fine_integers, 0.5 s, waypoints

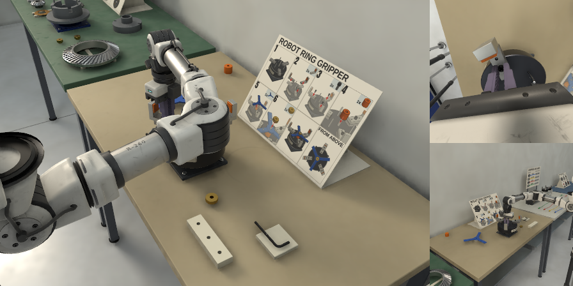R 673 380 126, 1 0 -100, 95 31 1, 12. Base. Camera 276 -556 796, 41 68 -61, 86 -51 1
67331,38031,12649,18368,25415,119,1164,0,0,0

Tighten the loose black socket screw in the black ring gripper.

67249,38027,12762,19938,24222,120,2664,13,-5,1
